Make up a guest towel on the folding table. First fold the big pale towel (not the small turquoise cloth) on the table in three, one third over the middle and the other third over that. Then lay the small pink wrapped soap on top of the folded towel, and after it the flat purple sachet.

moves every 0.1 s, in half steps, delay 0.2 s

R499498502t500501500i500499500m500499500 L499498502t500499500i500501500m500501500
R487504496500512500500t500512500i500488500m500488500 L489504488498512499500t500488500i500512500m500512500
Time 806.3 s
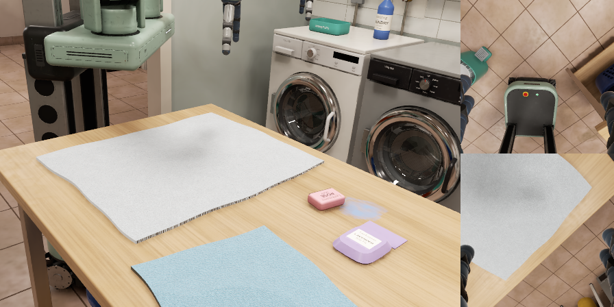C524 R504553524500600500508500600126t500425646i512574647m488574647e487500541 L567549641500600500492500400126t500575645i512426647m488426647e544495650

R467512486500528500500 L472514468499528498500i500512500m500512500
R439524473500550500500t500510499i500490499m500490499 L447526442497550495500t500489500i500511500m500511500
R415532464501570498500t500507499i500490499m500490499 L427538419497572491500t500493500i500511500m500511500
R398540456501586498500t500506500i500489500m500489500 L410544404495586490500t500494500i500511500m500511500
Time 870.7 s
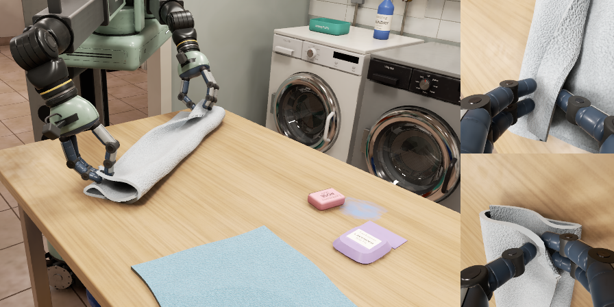C524 R447600444544590494411544514029t500479645i512522647m488528646e420544473 L489599542531577443413547517035t500532645i512479647m488480647e462549600

Rt500497500
hold
hold
hold
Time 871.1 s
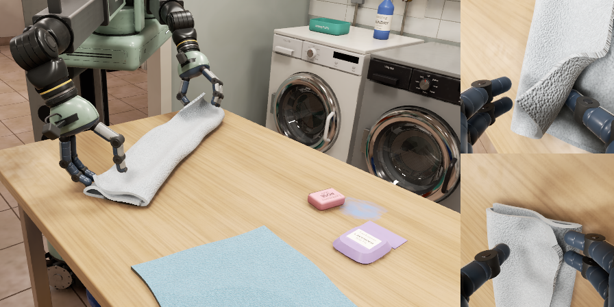C524 R447600444544590494411544514056t500463645i512536647m488535646e420544473 L489599542531577443413547517054t500536645i512465647m488466647e462549600

R501494502499500502500
R501490502498500506500
R502490501499500510500 L499498502501500502500
R504492499500500515500 L499500504501500504500
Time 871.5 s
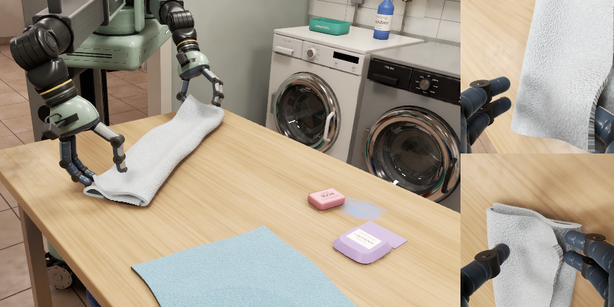C524 R447600444543590494411544514056t500463645i512536647m488536646e421543473 L489599542531577443413547517055t500536645i512465647m488465647e462549600

R504494499501500517500 L496500505502500507500
R504494501503500518500 L494500505501500511500
R501492502503500518500 L488502507504500516500
R497490503502500520500 L479502508504500520500
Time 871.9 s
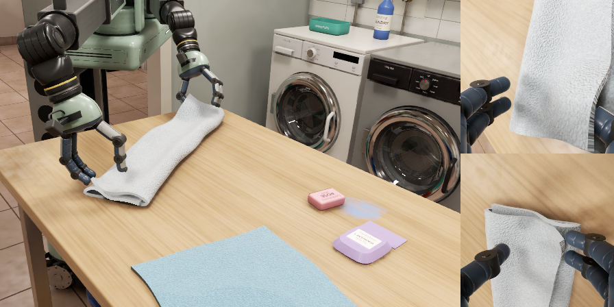C524 R448599444536593494408537514056t500463645i512536647m488536646e425541473 L489599542529578444412545517055t500536645i512465647m488465647e462548600

R493490504502500520500 L469502512505500525500
R490488505502500520500 L460502513506500527500
R486486506502500520500 L452500514508500530500
R481482507502500520500 L447498515508502530500
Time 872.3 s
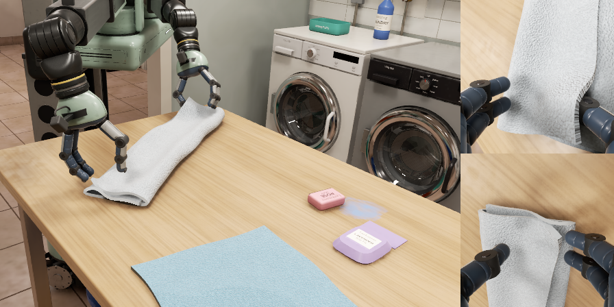C524 R447598444527596496405527515056t500463645i512536647m488536646e429538472 L485600543520582446408535518055t500536645i512465647m488465647e463547600

R481474507502500520500 L445494515508502530500
R483466507504500520500 L447488515508502528500
R488456505502500520500 L454472513507500525500
R493446504503500518500 L463454512506500523500
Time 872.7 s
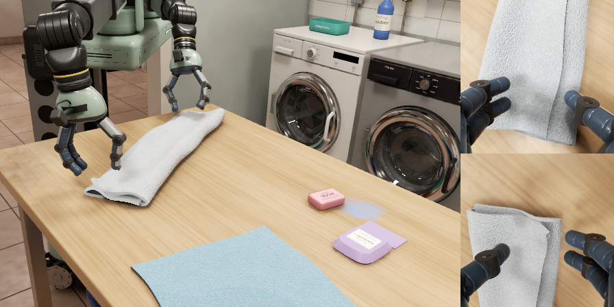C524 R443596445517599497403517515056t500463645i512536647m488536646e431535472 L476600545507586449404519520055t500536645i512465647m488465647e463545600

R497440503501500517500 L479434508505500518500
R499440504500502515500 L490422505504500516500
R501450502 L497424503
R501460502498500506500 L501436502
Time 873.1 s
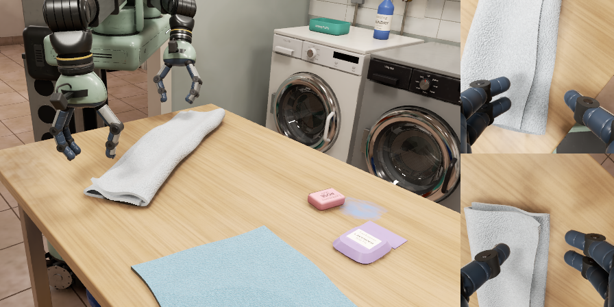C524 R442588445507600498401507515056t500463645i512536647m488536646e435527472 L470593547497588452402507520055t500536645i512465647m488465647e463537599

R501476502 L501458502
hold
hold
hold
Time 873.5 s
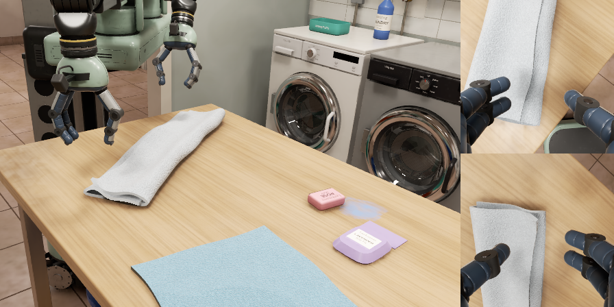C524 R442582446504600497401504515056t500463645i512536647m488536646e436523472 L470584547494588453402504520055t500536645i512465647m488465647e464530599

hold
R502496501
hold
hold
R504496501
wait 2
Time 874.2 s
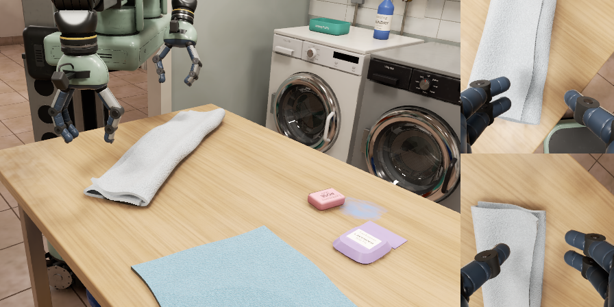C524 R442582445504600497401504515056t500463645i512536647m488536646e436523472 L470583547494588453402504520055t500536645i512465647m488465647e464530599

R520492504494496498500t500488500i500512500m500512500 L515494526500496500500t500503500i500497500m500497500
R538486507487492496500t500476500i500524500m500524500 L532488552502492501500
R563480513479486494500t500466500i500533500m500534500 L553482585504486501500
R579474516473482492500t500474500i500527499m500528499 L567476608503484503500
R589472517469478491500t500486500i500516499 L576476621505482504500
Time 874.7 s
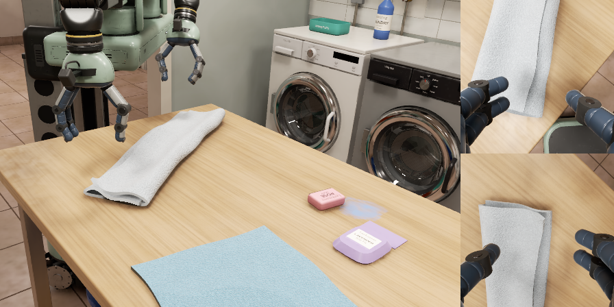C524 R447581446505600492401506512099t500441646i512558648m488557648e439522476 L474582553495588453401504517059t500539645i512462647m488463647e466529605

R593470516467476490500t500494499m500506499 L578474628506480502500
R595470517466476489500i500502500m500502500 L580474629506480502500
R597470517466476489500 L581474631506478502500
R601470518464476489500 L581474631506480502500
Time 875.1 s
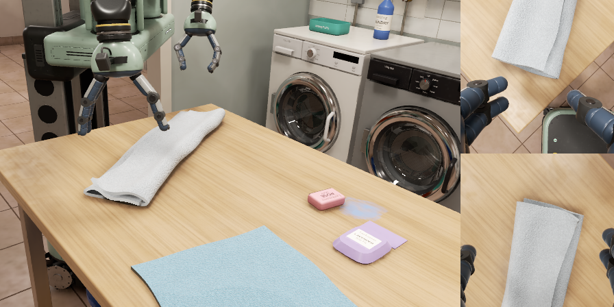C524 R461577448512596477401512498126t500426646i512574647m488574646e448520486 L486578572499589455400502506060t500539645i512462647m488463647e473526621

R604468517464476489500 L581474631506480502500
R605468518462474488500 L581474631506480502500
R609466519462472488500 L581474631506478502500
R613466520460472488500 L581474631506478502500
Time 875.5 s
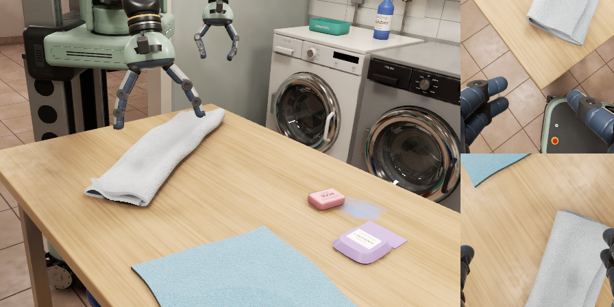C524 R477572450522589461403516482126t500425645i512574647m488574647e456520497 L499574593502590457400501495060t500539645i512462647m488463647e481522638

R618466519459472485500 L579474631506480502500
R621466520457470485500 L580474629506480500500
R626464520457468485500 L580474629506480500500
R631462521454466486500 L581474631506478502500
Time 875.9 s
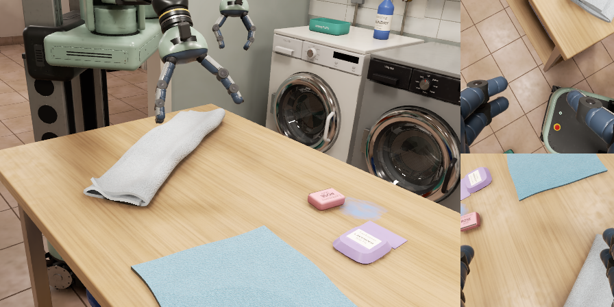C524 R496567452535577447408516463126t500425645i512574647m488574647e465522507 L512570614506591460401500484060t500539645i512462647m488463647e488519653

R636460521452466485500 L580474629506478502500
R640460522451466483500 L578476626506480502500
R642460521449464482500 L573478618506482502500
R644460521449464482500 L567478608506482502500
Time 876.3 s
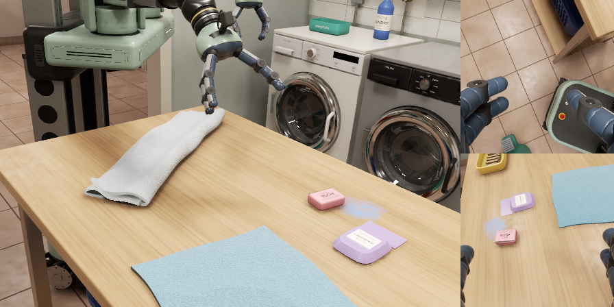C524 R518561455551559438418511443126t500425645i512574647m488574647e474526515 L524566634510593464404500473060t500539645i512462647m488463647e496515667

R645460519447464482500 L560480598504484501500
R645460519449464482500 L551484585504486501500
R641460518449466482500 L543486570504490501500
R621466516456470487500 L534488554504492499500
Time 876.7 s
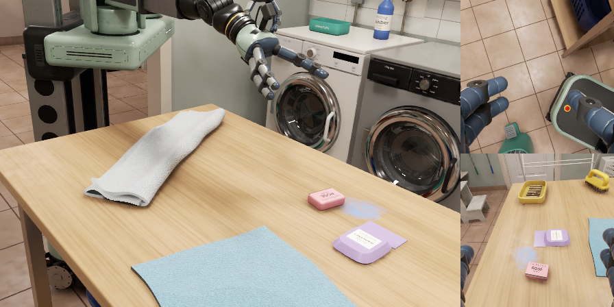C524 R541554458569536437432500427126t500425645i512574647m488574647e485532517 L534563650512593466407499464060t500539645i512462647m488463647e504513677

R595472510464478489500 L525490541502494499500
R558482507477486493500
L506496514
hold
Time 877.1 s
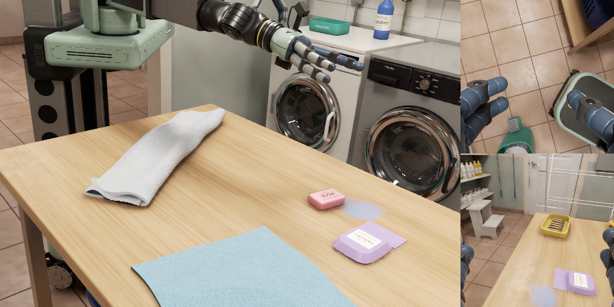C524 R558549460579518441442488419126t500425645i512574647m488574647e495537515 L539562657513594468408500461060t500539645i512462647m488463647e507511682

hold
hold
hold
R502498501
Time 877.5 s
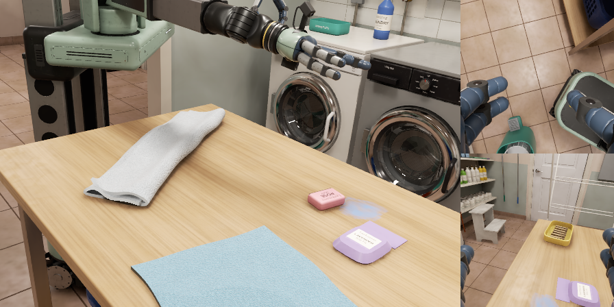C524 R559549460580516442443486419126t500425645i512574647m488574647e495538515 L539562658514594468408500461060t500539645i512462647m488463647e507511683

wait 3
R499498502
hold
hold
R499500502 L502502501
R499508502e498512499 L502510501e502510499
R499520502e498524499 L499522502e500522500
R500534500e501538498 L499534502e500536500
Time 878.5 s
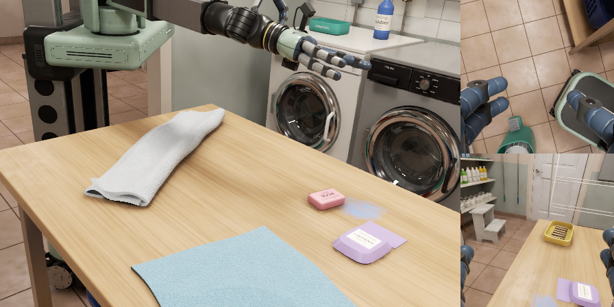C524 R559549460580516442443487419126t500425645i512574647m488574647e495538515 L539562658514594468408500461060t500539645i512462647m488463647e507511683

R500548500e501552498 L499548502e500548500
R500558500e501560498 L499558502e500558500
R501560502e500562500 L500560500e502560499
R501552502e500554500 L500552500e502554501
